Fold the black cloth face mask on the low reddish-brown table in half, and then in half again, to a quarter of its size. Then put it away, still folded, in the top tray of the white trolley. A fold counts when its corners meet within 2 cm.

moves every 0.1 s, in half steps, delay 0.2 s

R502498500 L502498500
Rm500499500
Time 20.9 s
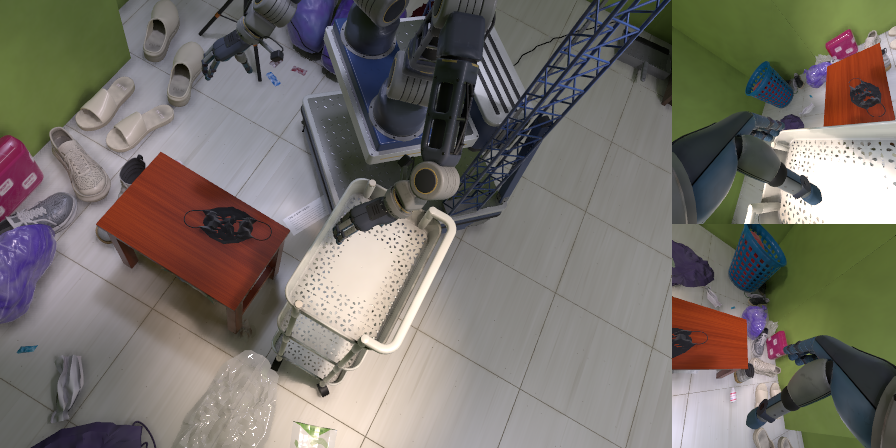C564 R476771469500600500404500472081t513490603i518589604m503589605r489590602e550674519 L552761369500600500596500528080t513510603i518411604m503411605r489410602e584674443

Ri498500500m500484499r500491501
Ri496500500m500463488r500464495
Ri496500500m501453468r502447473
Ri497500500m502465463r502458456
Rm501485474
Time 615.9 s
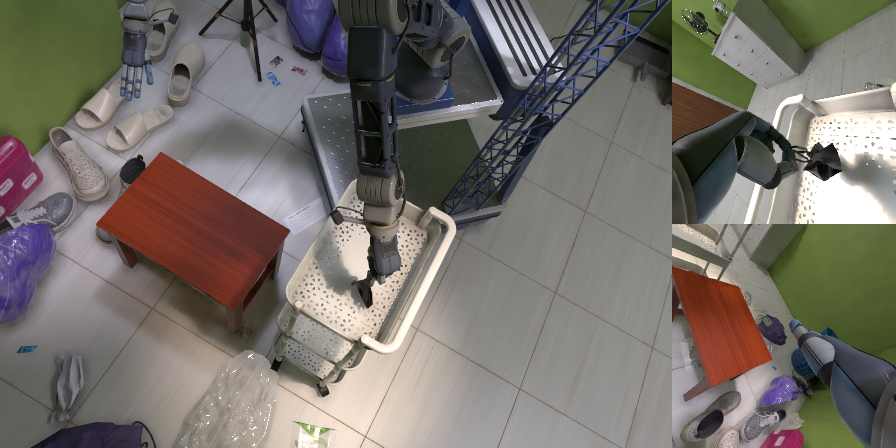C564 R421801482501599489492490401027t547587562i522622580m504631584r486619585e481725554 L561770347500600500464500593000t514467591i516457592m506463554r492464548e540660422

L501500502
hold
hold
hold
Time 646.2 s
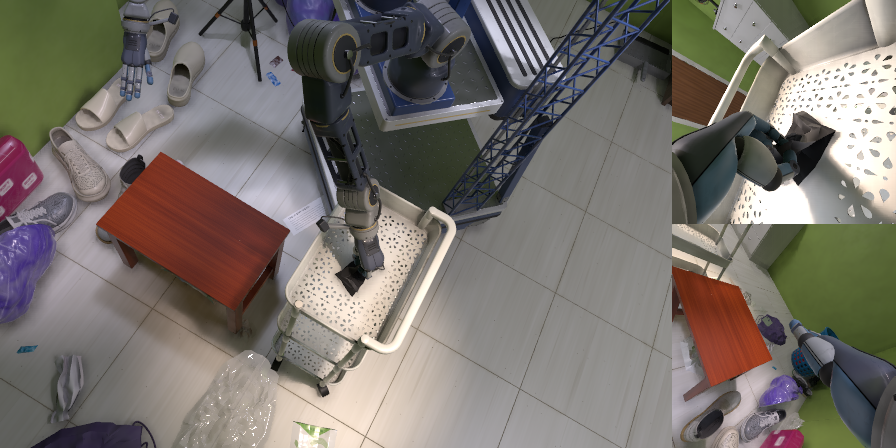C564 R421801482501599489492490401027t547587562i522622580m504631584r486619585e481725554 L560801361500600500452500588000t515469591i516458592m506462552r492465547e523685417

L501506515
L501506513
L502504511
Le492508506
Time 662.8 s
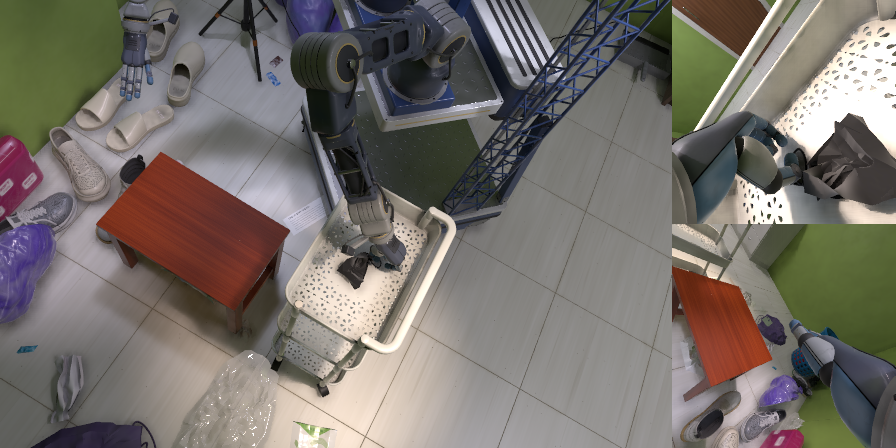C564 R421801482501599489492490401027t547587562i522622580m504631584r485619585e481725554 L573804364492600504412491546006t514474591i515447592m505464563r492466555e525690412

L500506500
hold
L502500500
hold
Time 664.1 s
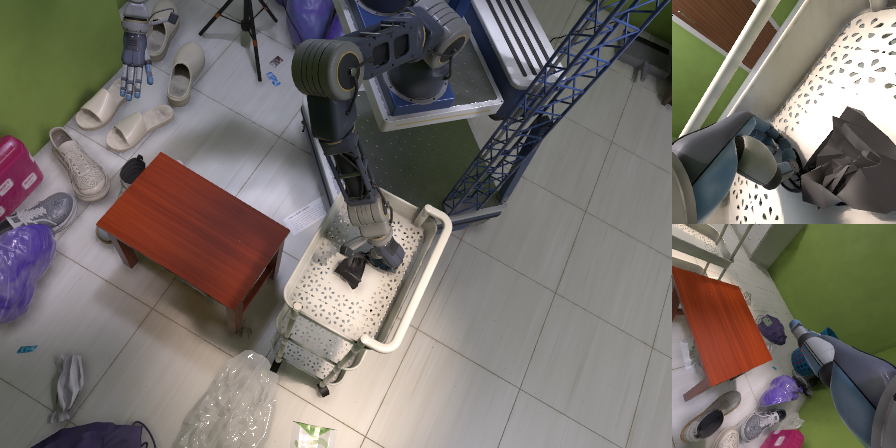C564 R421801482501599489492490401027t547587562i522622580m504631584r486619585e481725554 L573806364492600504413491548000t514467591i516457592m505464563r492466555e525691412

Lt501499499i501502499
Lt501496497i501505497m500500498r500500499
L502502500t501495497i501505496m500500497r500500497
hold
Lm500500497
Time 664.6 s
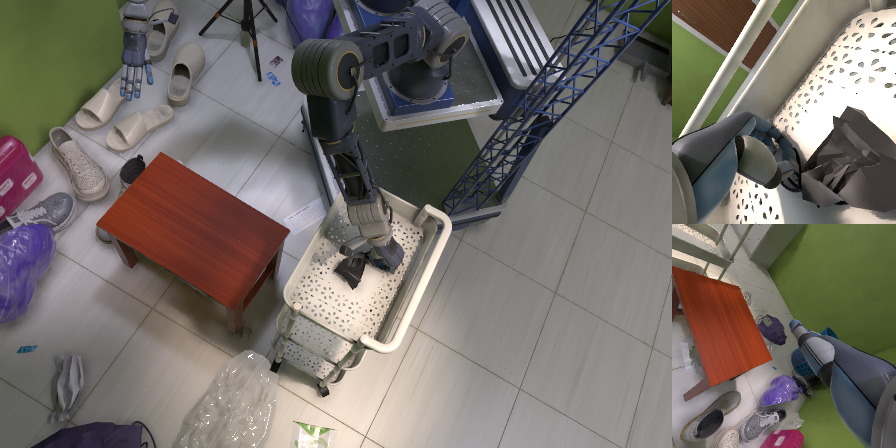C564 R421801482501599489492490401027t547587562i522622580m504631584r486619585e481725554 L573806364492600504413491548000t515467591i517457592m505464561r492466554e525691412

Lm500500497r500500498
Lr500500498
Lm500500497r500500498
Rr500499500 Lr500500498
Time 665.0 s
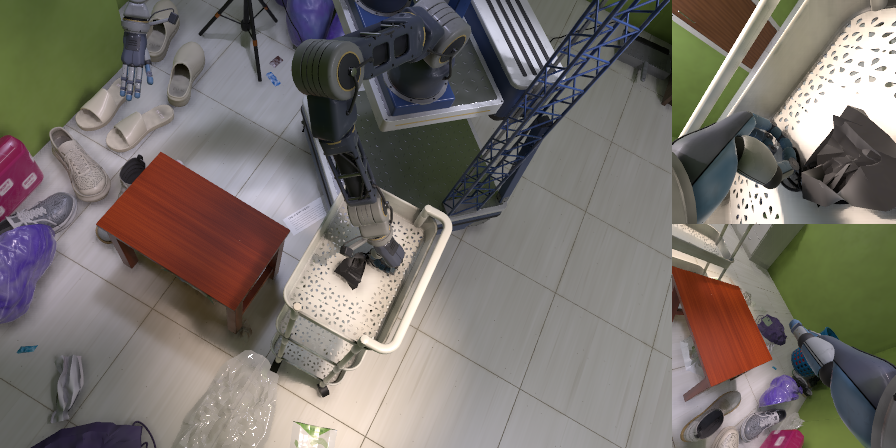C564 R421801482501599489492490401027t547587562i522622580m504631584r486619585e481725554 L573806364492600504413491548000t515467591i518457592m505464557r492466551e525691412

Rr500502497
L502498500m500499498r500499498
L502496500
L501494502r500499499
L503490503
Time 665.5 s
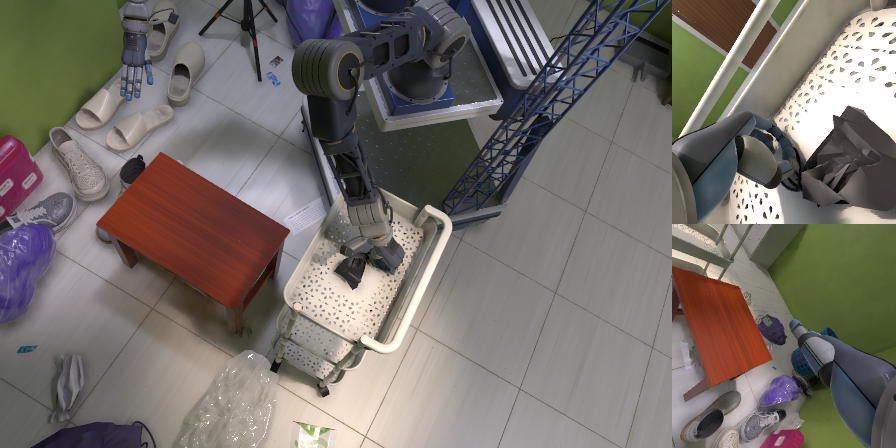C564 R421801482501599489492490401027t547587562i522622580m504631584r486619586e481725554 L573806364492600504413491548000t515466591i518458592m505463554r492466549e525690412

L504484501r500499500
L504482501
L503482503t500496498
L505478505500498500500
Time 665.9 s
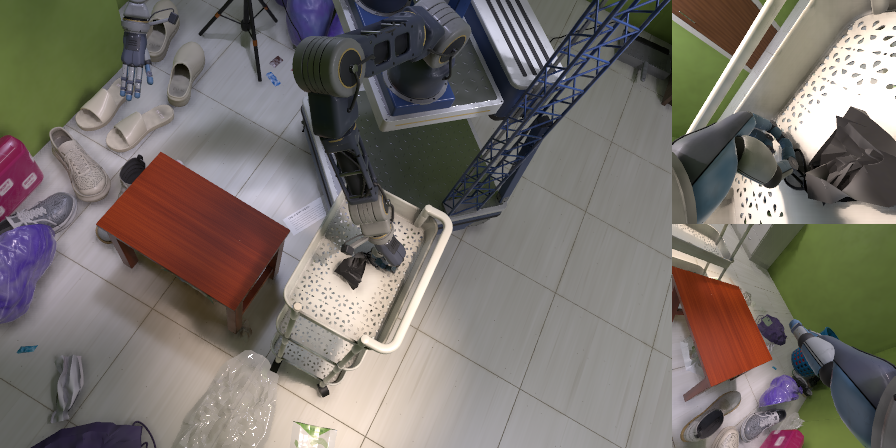C564 R421801482501599489492490401027t547587562i522622580m504631584r486619585e481725554 L574804365492600504413491548000t515465590i518458591m505463554r492464548e526688412

L505474505500496498500
L505472505499496498500
L505472505
L505478505500498500500
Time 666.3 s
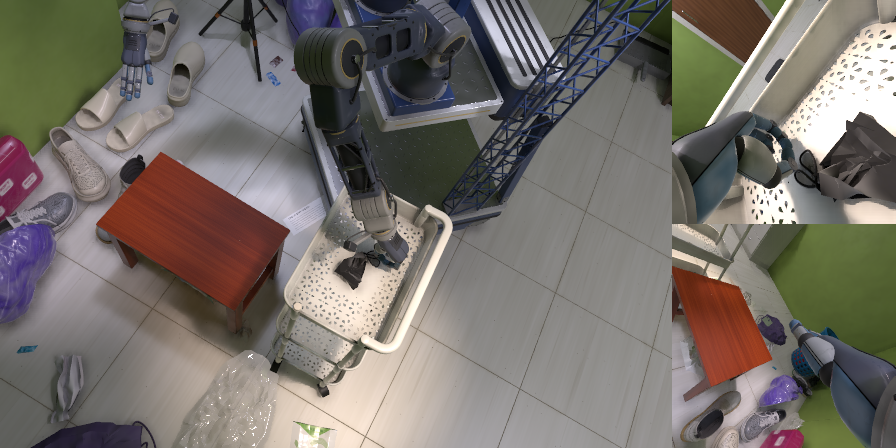C564 R421801482501599489492490401027t547587562i522622580m504631584r486619585e481725554 L575799366493600504412492547000t514466590i518458591m505463554r492464548e525685415

L503484503500498498500
hold
hold
L502498500
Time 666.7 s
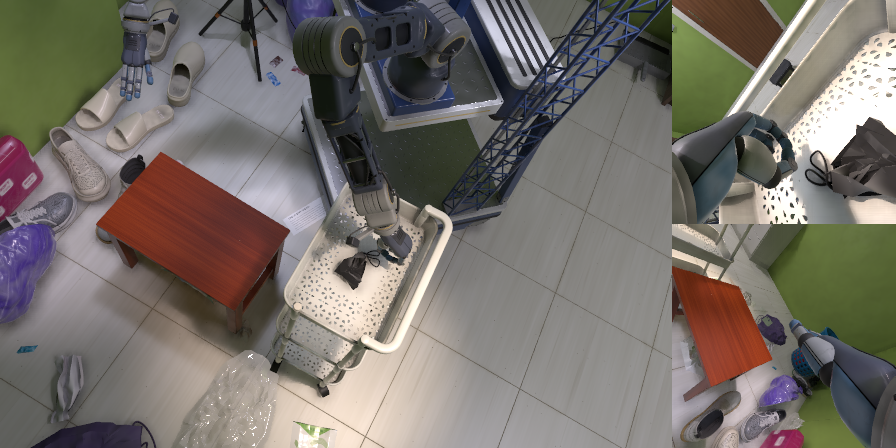C564 R421801482501599489492490401027t547587562i522622580m504631584r486619585e481725554 L575795366494600504411493545000t514466590i518458591m505463554r492464548e524683418

hold
L500500500t501496498
L499508498499500498500t501499499i499501499m500500502r500501501
L497518495497502495500t500504500i498495500m500501506r500501504
L496528493494504492500t500508501i498490501m500501507r500501505
L494532490494504492500i498491501m500500506r500501505
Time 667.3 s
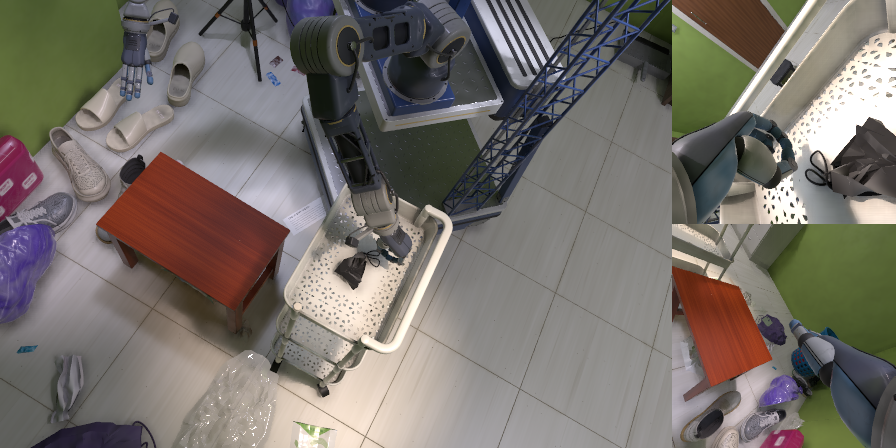C564 R421801482501599489492490401027t547587562i522622580m504631584r486619585e481725554 L575796366495600503411494546000t514466590i517457591m505463555r492465549e522686418

Rr500499500 L496528493495504495500t500505500i499494500m500500503r500501504
Rr499502497 L499522496
L500520500
L502518500
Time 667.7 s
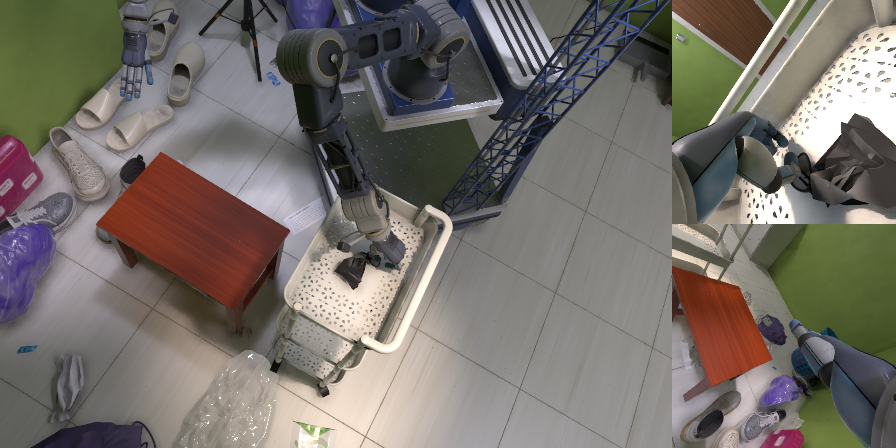C564 R421801482501599489492490401027t547587562i522622580m504631584r486618587e481725554 L574803364500600499412500548005t514473591i515448592m505463562r492466555e518695418

Rr500503496 L502512500
Rr500503496 L500508500
hold
hold
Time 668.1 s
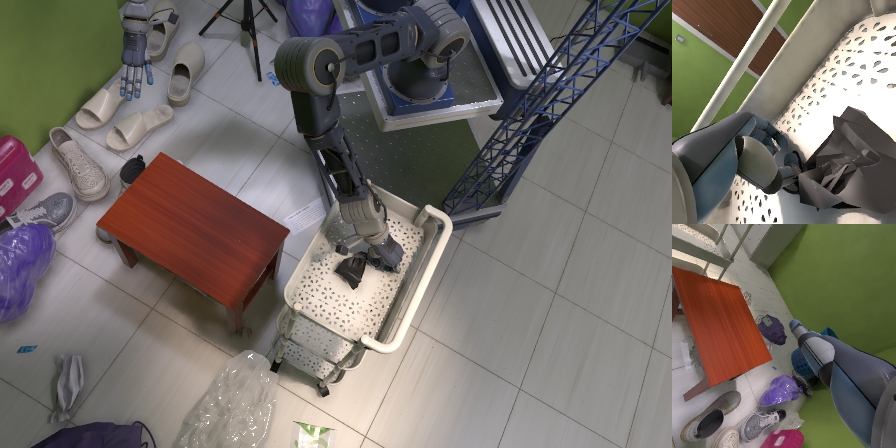C564 R421801482501599489492490401027t547587562i522622580m504631584r485619586e481725554 L574806364500600499412500548006t514474591i515447591m505464562r492466556e518697417

hold
Lt500494500i500504500
L501502502
Li500504500
Li500504501
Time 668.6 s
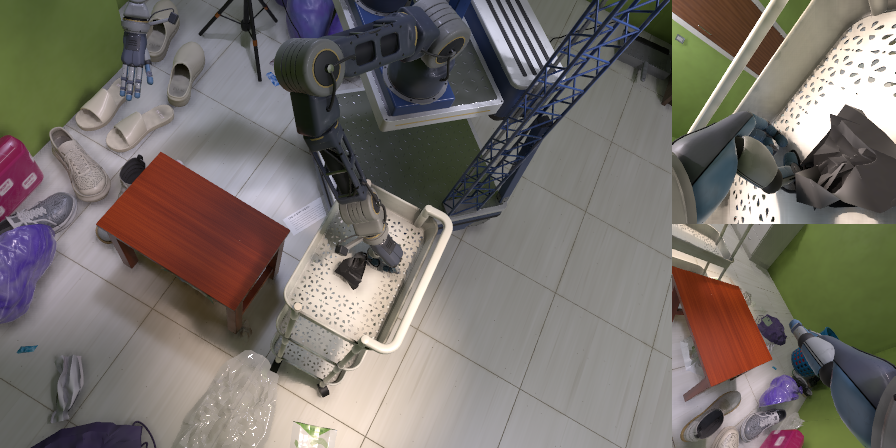C564 R421801482501599489492490401027t547587562i522622580m504631584r485619585e481725554 L574807364500600499412500548001t514470590i515450591m505464562r492466556e518698417

Rr500499500 L500502500t500498500i500504501
Rr500502497 Lt500503500i500504501
Rr500503496 Li500504500
Li500504500
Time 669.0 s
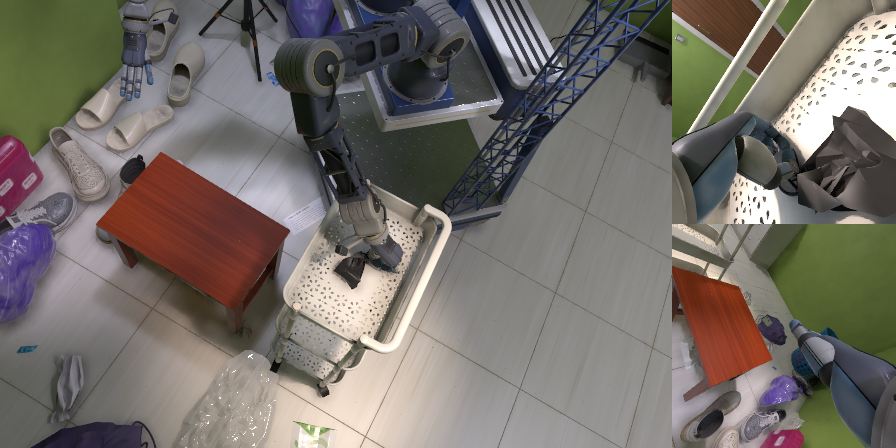C564 R421801482501599489492490401027t547587562i522622580m504631584r486618587e481725554 L574807364500600499412501548000t514468590i516455591m505464562r492466556e518698417

Li500504500
hold
L501504502t500499500i500500501
Lt500496499i500502499r500500499
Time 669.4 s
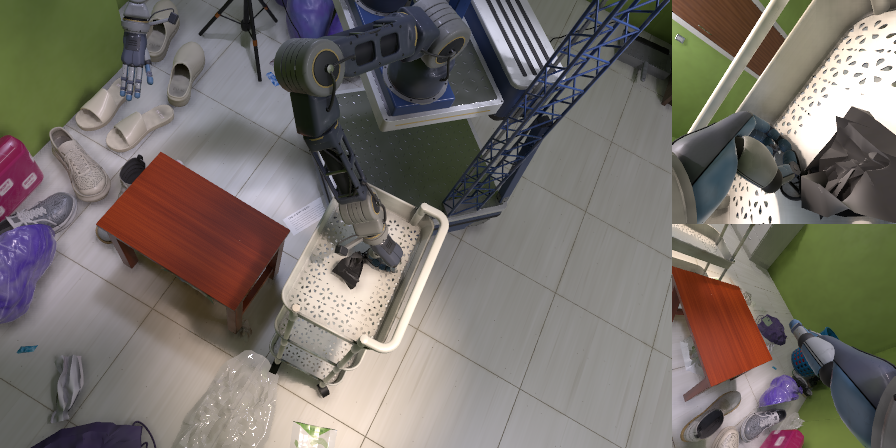C564 R421801482501599489492490401027t547587562i522622580m504631584r486619585e481725554 L574807364500600499412501548000t514471590i516459591m505464562r492466556e518698417

Lt501494498i501503498m500500497r500500497
hold
hold
Lm500500497r500500498
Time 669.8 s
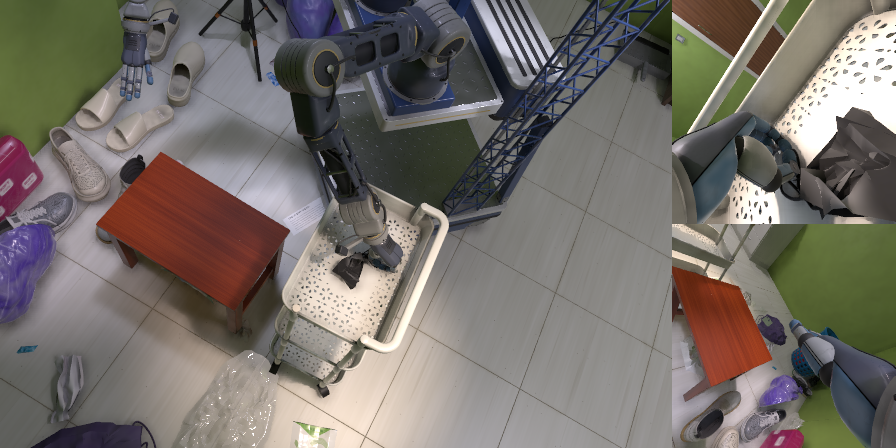C564 R421801482501599489492490401027t547587562i522622580m504631584r486619585e481725554 L574807364500600499412500548000t515469590i517459591m505464560r492466553e518698417

Lt500496499r500500498
Lm500500497r500500498
Rr500499500 Lr500500498
Rr500502497 L502498500m500500498r500499498
L501496502m500499498
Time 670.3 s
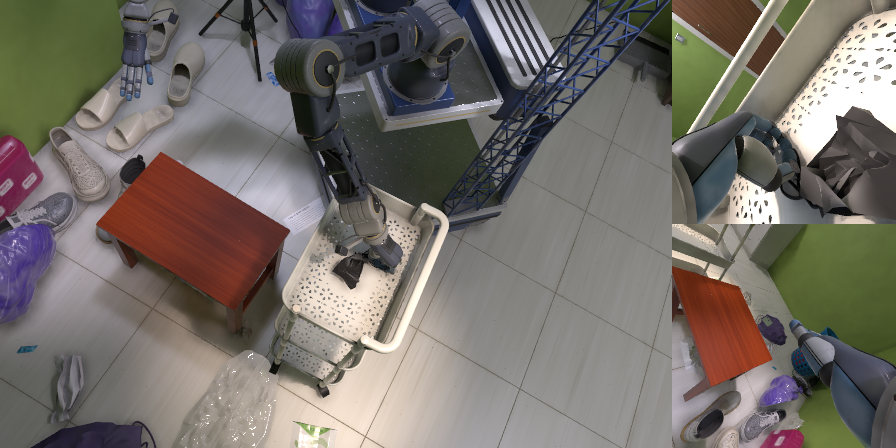C564 R421801482501599489492490401027t547587562i522622580m504631584r486619586e481725554 L574807364500600499412500548000t515469590i517459591m505464556r492466551e518698417

L501494502500500498500r500499499
L501488502r500499499
L501484502i500504498
L503484503
